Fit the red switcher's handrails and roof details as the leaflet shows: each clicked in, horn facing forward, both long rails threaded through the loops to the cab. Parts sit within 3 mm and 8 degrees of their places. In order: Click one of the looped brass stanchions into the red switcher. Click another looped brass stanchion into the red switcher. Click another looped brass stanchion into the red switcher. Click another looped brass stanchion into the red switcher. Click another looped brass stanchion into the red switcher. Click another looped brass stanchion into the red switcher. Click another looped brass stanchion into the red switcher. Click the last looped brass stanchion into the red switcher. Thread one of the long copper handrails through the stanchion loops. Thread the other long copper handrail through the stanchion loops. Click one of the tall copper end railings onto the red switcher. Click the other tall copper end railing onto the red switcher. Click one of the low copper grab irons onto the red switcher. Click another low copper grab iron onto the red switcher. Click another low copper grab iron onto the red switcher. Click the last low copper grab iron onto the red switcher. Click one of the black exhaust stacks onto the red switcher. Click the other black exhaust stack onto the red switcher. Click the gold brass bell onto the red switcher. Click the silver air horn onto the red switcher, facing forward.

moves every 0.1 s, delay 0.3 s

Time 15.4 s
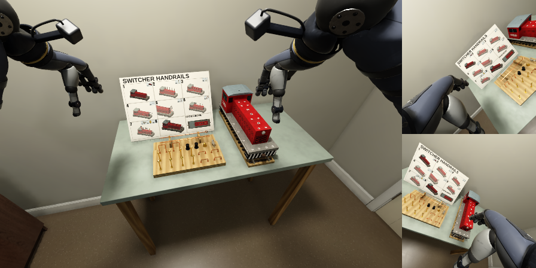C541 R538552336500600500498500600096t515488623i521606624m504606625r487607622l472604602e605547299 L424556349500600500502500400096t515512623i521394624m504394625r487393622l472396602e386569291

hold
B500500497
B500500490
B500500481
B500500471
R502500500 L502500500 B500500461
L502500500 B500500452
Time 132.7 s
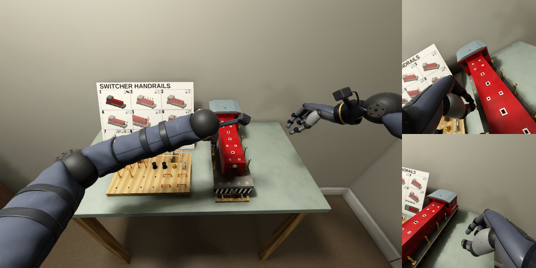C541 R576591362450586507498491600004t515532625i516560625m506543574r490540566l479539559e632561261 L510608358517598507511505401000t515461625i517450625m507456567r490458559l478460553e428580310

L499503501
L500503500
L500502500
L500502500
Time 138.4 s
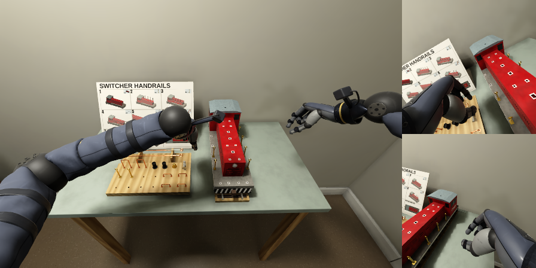C541 R576590362450586507498491600004t515532625i516560625m506543574r490540566l479539559e632561261 L490604355517598507511505401006t515469624i516438626m507456574r490460566l479461559e407579303

L462507493
L462508494499501500500
L463508494
L463509494
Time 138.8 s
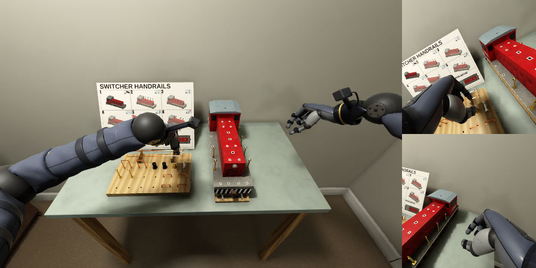C541 R576591362450586507498491600004t515532625i516560625m506543574r490540566l479539559e632561261 L472608352517598506511504401006t515469624i516438626m507456574r490460566l479461559e393579294

L464509494
L465509494e475493473
L467509494e478492474
L469508495e481493474
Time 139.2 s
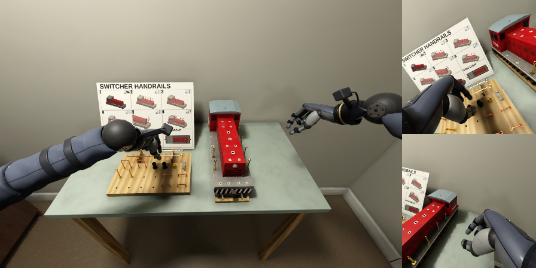C541 R576591362450586507498491600004t515532625i516560625m506543574r490540566l479539559e632561261 L458611350517598505510503401006t515469624i516438626m507456574r490460566l479461559e381579282

L471507496e484493476
L473507496
L476508497
L480508498
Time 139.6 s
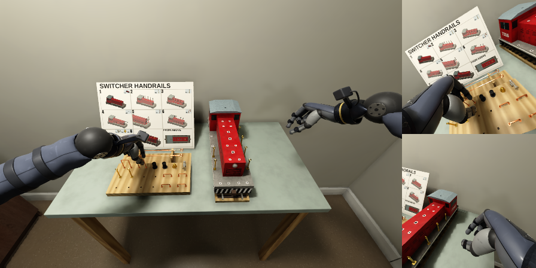C541 R576591362450586507498491600004t515532625i516560625m506543574r490540566l479539559e632561261 L442615347517598505510503401006t515469624i516438626m507456574r490460566l479461559e372576271

L485508498
L488507498
L493509498
L498511499
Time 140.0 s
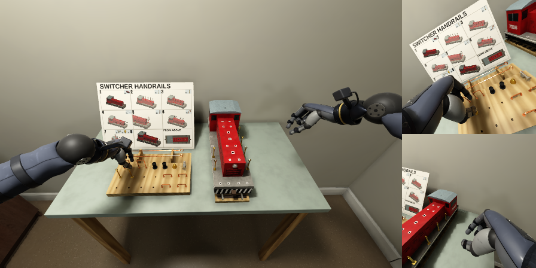C541 R576591362450586507498491600004t515532625i516560625m506543574r490540566l479539559e633561261 L433619346517598505510503401006t515469624i516438626m507456574r490460566l479461559e368574264

L500511500
L500509500
L500507500
L500505500
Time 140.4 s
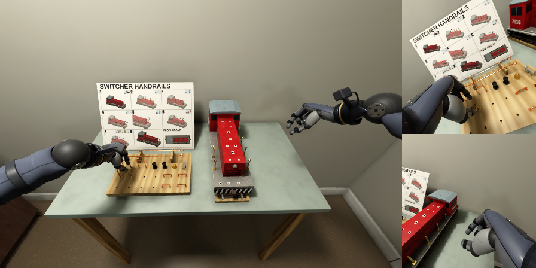C541 R576591362450586507498491600004t515532625i516560625m506543574r490540566l479539559e632561261 L432623346517598505510503401006t515469624i516438626m507456574r490460566l479461559e368575262

L500503500
L500502500
hold
hold
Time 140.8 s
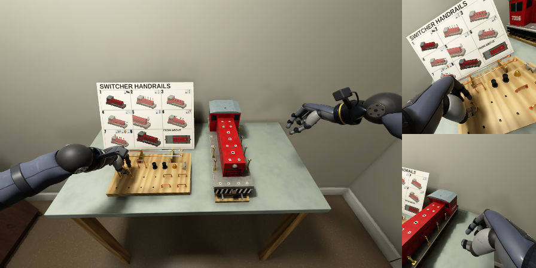C541 R576591362450586507498491600004t515532625i516560625m506543574r490540566l479539559e632561261 L432625346517598505510503401006t515469624i516438626m507456574r490460566l479461559e368575262

hold
L500500500
L500501500t500496500i500506500
Lt500495500i501507500
Lt500495500i501508499
Lt500495500i501507499
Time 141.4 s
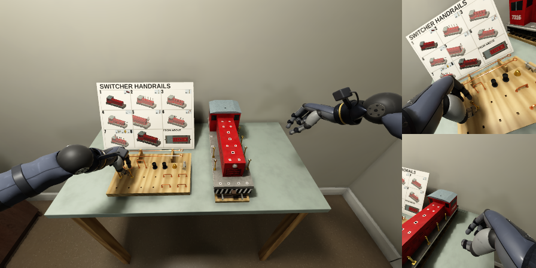C541 R576591362450586507498491600004t515532625i516560625m506543574r490540566l479539559e632561261 L432626346517598505510503401005t515468624i516439626m507456574r490460566l479461559e368576262

Lt500495500
Lt500498500i500502500
Lt500496498i500505498m500500499r500500499l500500499
Lt500495498i501506498m500500497r500500497l500500497
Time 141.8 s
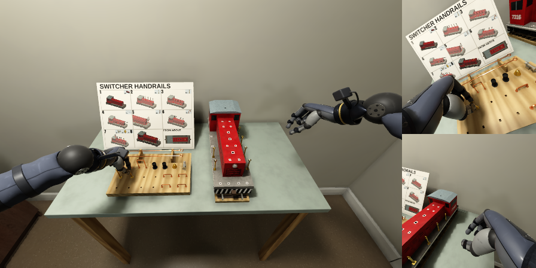C541 R576591362450586507498491600004t515532625i516560625m506543574r490540566l479539559e632561261 L432626346517598505510503401000t515462625i516447626m507456574r490460566l479461559e368576262

Lt500493498i501507498
Lt501493498m500500497r500500497l501500497
Li501507498m500500497r500500497
Lm500500497l500499498
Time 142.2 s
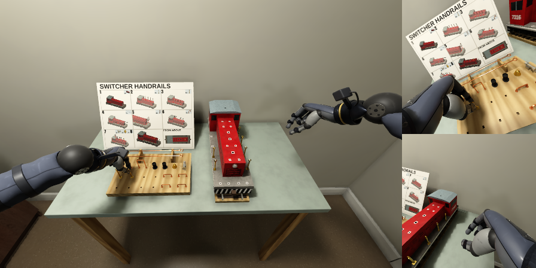C541 R576591362450586507498491600004t515532625i516560625m506543574r490540566l479539559e632561261 L432626346517598505510503401000t515462624i516448626m507456572r490460564l479461557e368576262

Lt501495499i501504499m500500497r500499498
hold
hold
L500497500
L500493500
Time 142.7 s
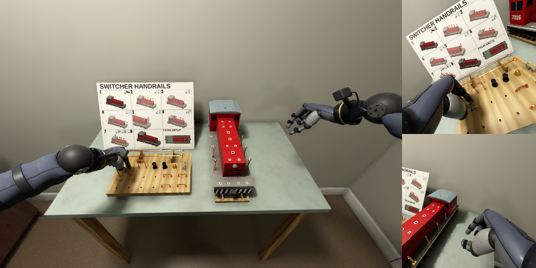C541 R576591362450586507498491600004t515532625i516560625m506543574r490540566l479539559e632561261 L432626346517598505510503401000t515462625i517449626m507456568r490459560l479460554e368576262

L500490500
L500490500
L500490500
L500489500
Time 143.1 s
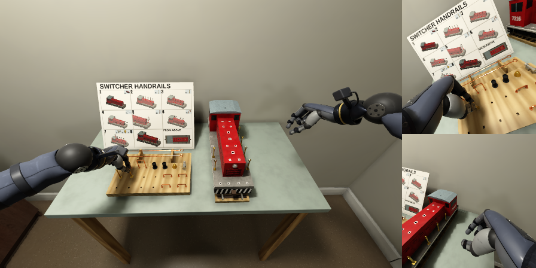C541 R576591362450586507498491600004t515532625i516560625m506543574r490540566l479539559e632561261 L432623346517598505511503401000t515461625i517449626m507456567r490459560l479460554e368575262

L500486500
L500484500
L500481500
L501480500
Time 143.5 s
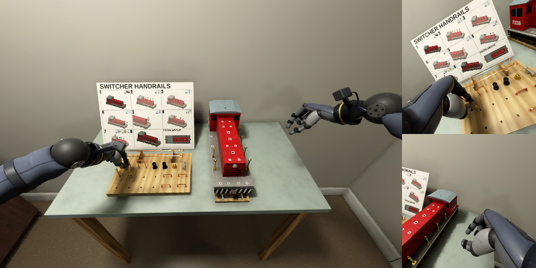C541 R576591362450586507498491600004t515532625i516560625m506543574r490540566l479539559e632561261 L432618346517598505510503401000t515461625i517449626m507456567r490459560l479460554e367573262

L506481501
L512483503
L520487505e508499519
L525489506
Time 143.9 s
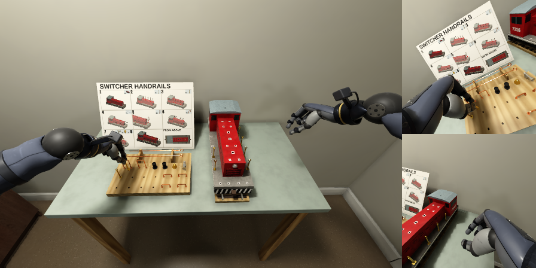C541 R576591362450586507498491600004t515532625i516560625m506543574r490540566l479539559e633561261 L433610346517598505510503401000t515461625i517449626m507456567r490459560l479460554e368572264

L528490506
L529490507
L530490508
L531491509
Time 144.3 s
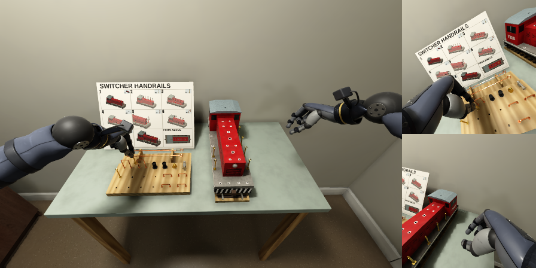C541 R576591362450586507498491600004t515532625i516560625m506543574r490540566l479539559e632561261 L444604349517598505510503401000t515461625i517449626m507456567r490459560l479460554e372572273

L532493511
L532493514
L533493515
L533494515
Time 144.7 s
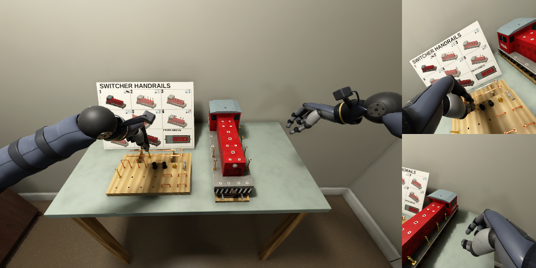C541 R576591362450586507498491600004t515532625i516560625m506543574r490540566l479539559e632561261 L456601353517598505510503401000t515461625i517449626m507456567r490459560l479460554e382574285

L532495514e528496523
L532494514e528495522
L532494514e529496520
L532495514e530497519
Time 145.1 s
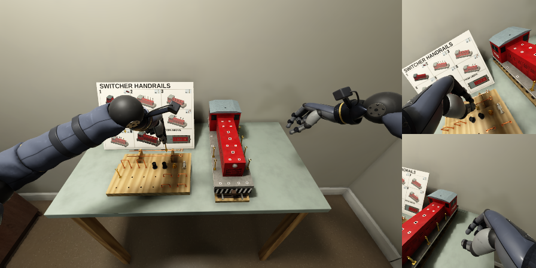C541 R576591362450586507498491600004t515532625i516560625m506543574r490540566l479539559e632562261 L472599360517598505510503401000t515461625i517449626m507456567r490459560l479460554e394574297

L532495514e530496517
L531498512e529498515
L530499511e529498512
L529500511e528498511
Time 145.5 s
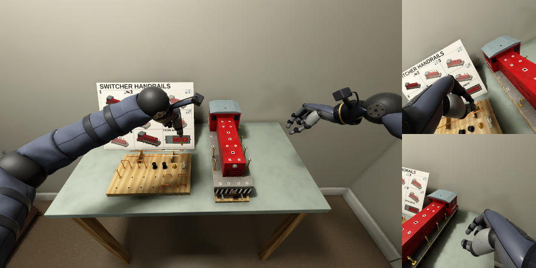C541 R576591362450586507498491600004t515532625i516560625m506543574r490540566l479539559e632561261 L484596365517598505510503401000t515461625i517449626m507456567r490459560l479460554e407572305

L529500510e527497509
L528501509e527498508
L526501508e525497507
L524502507
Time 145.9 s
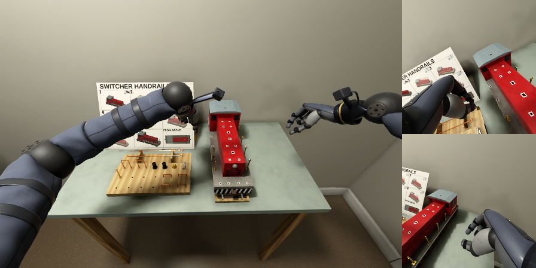C541 R576591362450586507498491600004t515532625i516560625m506543574r490540566l479539559e632561261 L497596370517599505510503401000t515461625i517449626m507456567r490459560l479460554e420571310

L520502507
L516504506
L509510503
L502514501
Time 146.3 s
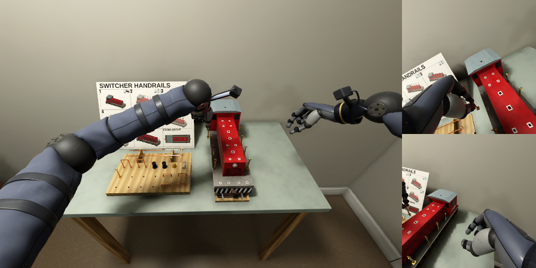C541 R576590362450586507498491600004t515532625i516560625m506543574r490540566l479539559e632561261 L507597373517599505510503401000t515461625i517449626m507456567r490459560l479460554e430569312

L499514500
L499512499
L500510499
L500509499t502495498m500500501
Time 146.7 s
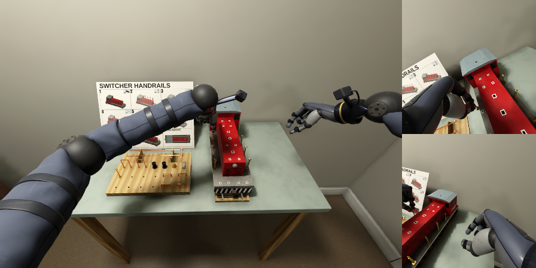C541 R576590362450586507498491600004t515532625i516560625m506543574r490540566l479539559e632561261 L510602374517598505510503401000t515461625i517449626m507456567r490459560l479460554e432572312

L500507500
L500504500
L500502500
hold
